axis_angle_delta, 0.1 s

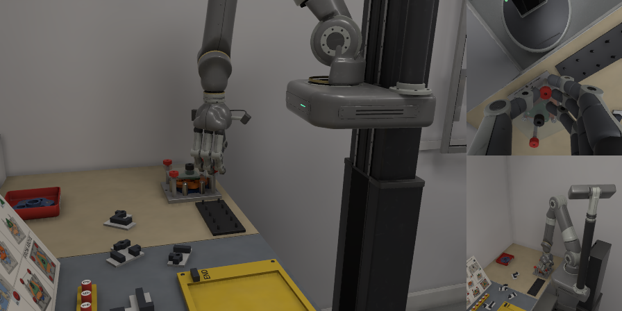R 352 -101 97, 0 0 -100, 49 87 0, 19, tips 0 -20 175, 30 14 176, 0 23 178, -30 15 176. Base. Camera 500 1081 467, -16 -95 -28, -99 16 2

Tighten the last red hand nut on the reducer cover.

position: -0.1 0.1 0.0; rotation: 0.00 0.00 -1.00 27.5; gripper: 0.5; thumb: 0.0 0.8 -0.3; index: 0.0 -0.1 0.0; middle: 0.0 -0.8 -0.2; ring: 0.0 0.0 0.0
base: 0.0 0.0 0.0
